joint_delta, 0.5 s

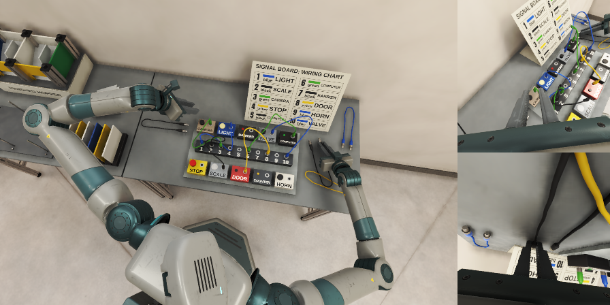R joints 49 46 -59 91 -116 34 -1, 774 -213 17, 64 51 -57, -62 78 0, 12. L joints 108 78 -90 134 -94 70 -146, 530 328 269, 52 -24 -82, -43 -90 0, 24. Torso joints 713. Base. Camera 150 -53 1157, 30 17 -94, 49 -87 0

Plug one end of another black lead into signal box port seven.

R555560509601533574530488 L501500501501501501500500 B500500500
